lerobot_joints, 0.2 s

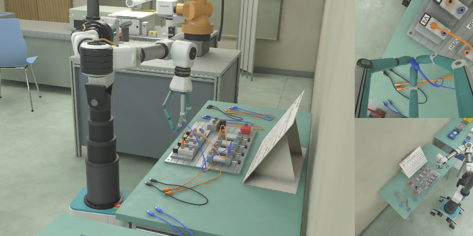R joints 102 68 -100 136 92 -93 73, 416 -289 163, -6 -9 -99, 99 -9 -5, 10, tips 0 -12 199, 10 5 199, -10 5 200. Torso joints 347. Base. Camera 688 -1801 787, -16 92 -36, 98 19 3
{"j1.pos": 101.6, "j2.pos": 68.1, "j3.pos": -100.3, "j4.pos": 136.1, "j5.pos": 91.9, "j6.pos": -92.7, "j7.pos": 72.9, "grip.pos": 6, "thumb_x.pos": 0.0, "thumb_y.pos": -11.9, "thumb_z.pos": 198.8, "index_x.pos": 9.9, "index_y.pos": 4.8, "index_z.pos": 198.8, "middle_x.pos": -10.1, "middle_y.pos": 5.4, "middle_z.pos": 199.7, "t1.pos": 346.8, "forward.pos": 0.0, "left.pos": 0.0, "turn_left.pos": 0.0}

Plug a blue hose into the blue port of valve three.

{"j1.pos": 100.1, "j2.pos": 61.6, "j3.pos": -99.6, "j4.pos": 139.3, "j5.pos": 84.2, "j6.pos": -90.4, "j7.pos": 89.7, "grip.pos": 0, "thumb_x.pos": 0.0, "thumb_y.pos": -8.1, "thumb_z.pos": 197.7, "index_x.pos": 3.9, "index_y.pos": 2.9, "index_z.pos": 196.8, "middle_x.pos": -3.2, "middle_y.pos": 1.6, "middle_z.pos": 197.3, "t1.pos": 346.7, "forward.pos": -0.1, "left.pos": -0.1, "turn_left.pos": 0.0}
